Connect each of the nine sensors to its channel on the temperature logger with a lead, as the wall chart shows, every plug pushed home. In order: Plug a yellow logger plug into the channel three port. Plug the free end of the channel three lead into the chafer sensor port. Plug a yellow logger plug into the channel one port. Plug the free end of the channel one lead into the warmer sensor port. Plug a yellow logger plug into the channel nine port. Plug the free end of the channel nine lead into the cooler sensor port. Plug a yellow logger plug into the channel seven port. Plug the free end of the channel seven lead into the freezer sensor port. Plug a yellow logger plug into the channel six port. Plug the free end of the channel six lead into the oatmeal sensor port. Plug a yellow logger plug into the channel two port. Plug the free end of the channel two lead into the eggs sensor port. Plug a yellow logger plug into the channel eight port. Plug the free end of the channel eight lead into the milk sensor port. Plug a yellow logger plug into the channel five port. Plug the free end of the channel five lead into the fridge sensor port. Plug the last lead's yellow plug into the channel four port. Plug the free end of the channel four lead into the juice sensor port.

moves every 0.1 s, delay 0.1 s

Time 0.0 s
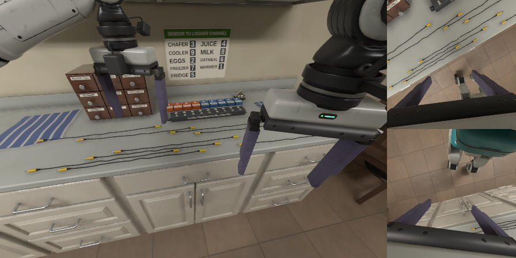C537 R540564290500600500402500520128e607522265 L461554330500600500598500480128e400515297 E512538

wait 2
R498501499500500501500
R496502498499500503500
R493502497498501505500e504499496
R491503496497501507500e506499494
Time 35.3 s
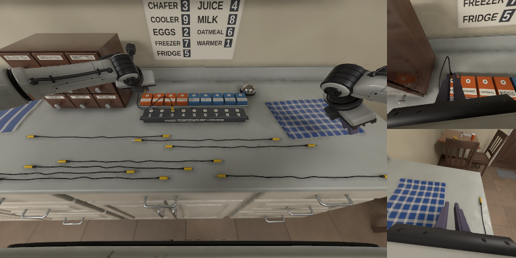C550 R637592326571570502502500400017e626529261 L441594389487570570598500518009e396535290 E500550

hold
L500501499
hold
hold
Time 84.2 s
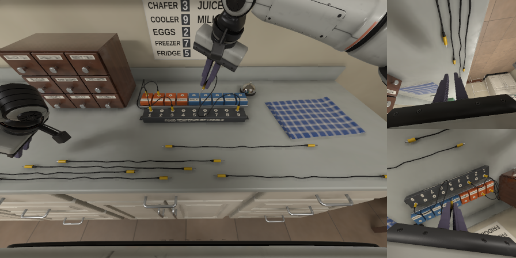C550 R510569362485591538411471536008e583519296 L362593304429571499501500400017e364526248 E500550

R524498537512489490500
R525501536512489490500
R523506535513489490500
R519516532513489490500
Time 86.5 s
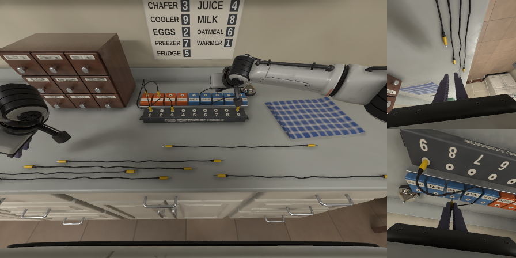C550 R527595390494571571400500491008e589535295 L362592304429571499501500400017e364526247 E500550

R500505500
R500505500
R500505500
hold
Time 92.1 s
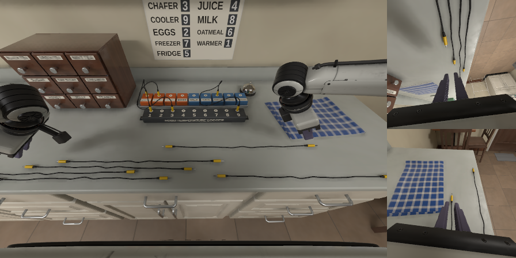C550 R598597321567574501496505400017e609522281 L362593304429571499501500400017e364526247 E500550

R502515499497497496500
R501507500
hold
hold
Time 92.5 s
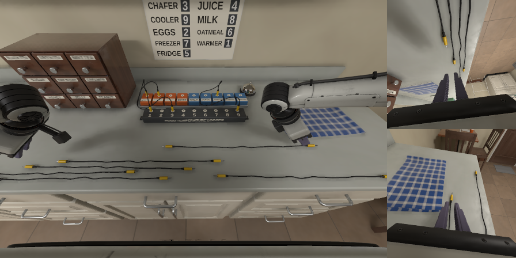C550 R598602321571571501501501400017e607523283 L362593304429571499501500400017e364526248 E500550

hold
R500500500
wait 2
R511504500499499500500
R521508500
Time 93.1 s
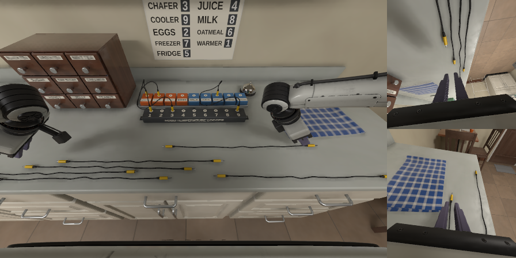C550 R599602321571571501501501400017e609523282 L362593304429571499501500400017e364526247 E500550

R526512500
R524514501
R516515501
R507514501
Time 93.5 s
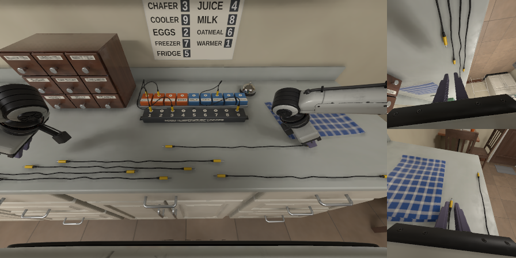C550 R610608321571571501501500400017e613526278 L362593304429571499501500400017e364526248 E500550

R502509500
hold
hold
R500503500500499501483
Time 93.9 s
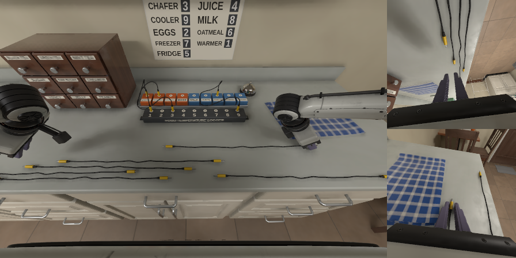C550 R610610321571570501501500400017e613527278 L362593304429571499501500400017e364526248 E500550

hold
hold
hold
hold
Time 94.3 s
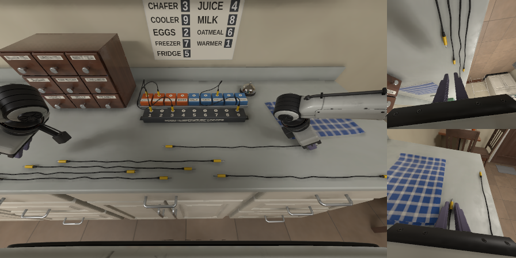C550 R610610321571571502502500400013e614527278 L362593304429571499501500400017e364526248 E500550

hold
hold
hold
R499493498501501501500
R497481495502503503500
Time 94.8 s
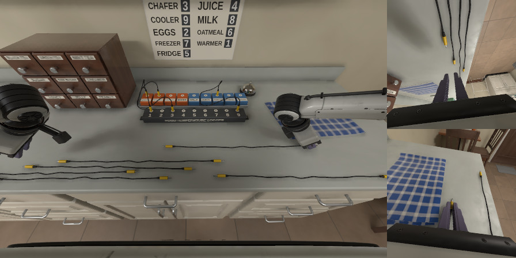C550 R610610321570571502502500400009e614526277 L362593304429571499501500400017e364526248 E500550

R492470494506506507500
R486467494509509510500e511484483
R479470497510511511500
R473474500509511511500
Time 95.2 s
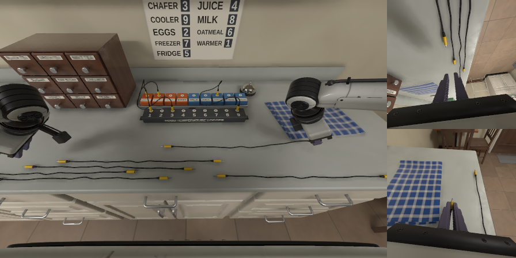C550 R604596319560580503489513401009e618520270 L362593304429571499501500400017e364526248 E500550

R469480503509511512500
R467485506510511512500
R466488507511511512500
R465490508511511512500
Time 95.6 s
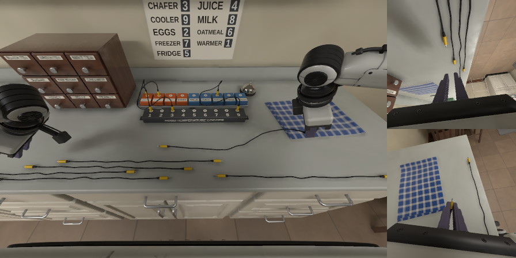C550 R592589320548588507472522407009e618518270 L362593304429571499501500400017e364526248 E500550

R465491509510510512500e495494504
R465492509510510512500e495494504
R465493509511511512500e497497503
R465494508511511512500e496498504
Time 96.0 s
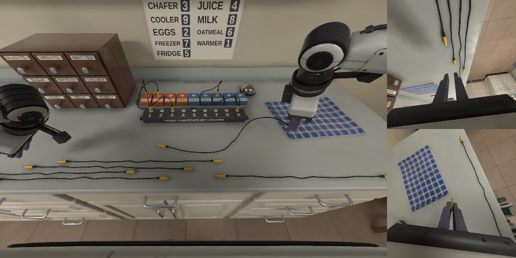C550 R574585324531594516450531419009e616516272 L362593304429571499501500400017e364526248 E500550

R466494508510510512500
R466493508510510512500
R466494508511510513500
R467495508511510513500
